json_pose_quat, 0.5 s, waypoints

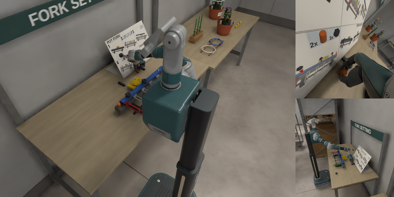R 576 -533 25, 0 0 -100, 17 -98 0, 14, tips 15 31 124, 24 58 125, 7 60 125, -10 40 63, -21 39 57. Base. Camera -218 601 1074, 38 -61 -70, -85 -53 0
{"arm": {"position": [0.576, -0.533, 0.025], "rotation": [0.001, -0.996, -0.088, 0.001], "gripper": 0.014, "thumb": [0.015, 0.031, 0.124], "index": [0.024, 0.058, 0.125], "middle": [0.007, 0.060, 0.125], "ring": [-0.010, 0.040, 0.063], "little": [-0.021, 0.039, 0.057]}, "base": [0.000, 0.000, 0.000]}

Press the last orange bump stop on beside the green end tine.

{"arm": {"position": [0.575, -0.533, 0.049], "gripper": 0.000, "thumb": [0.016, 0.044, 0.120], "index": [0.022, 0.053, 0.123], "middle": [0.006, 0.053, 0.122], "ring": [-0.010, 0.040, 0.058], "little": [-0.021, 0.040, 0.053]}}
